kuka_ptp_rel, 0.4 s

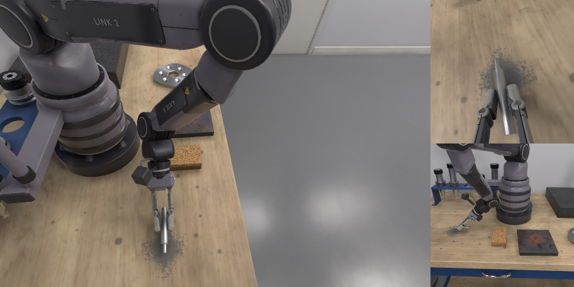R joints 32 73 145 39 -72 -146, 173 -249 940, 1 -72 -70, -100 -1 -1, 13. Camera 222 -444 1430, 14 62 -77, 99 -13 7

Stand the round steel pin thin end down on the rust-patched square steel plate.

PTP_REL {A1 0.11, A2 -5.07, A3 0.37, A4 1.04, A5 3.57, A6 -3.28}
GRIP(0.2)
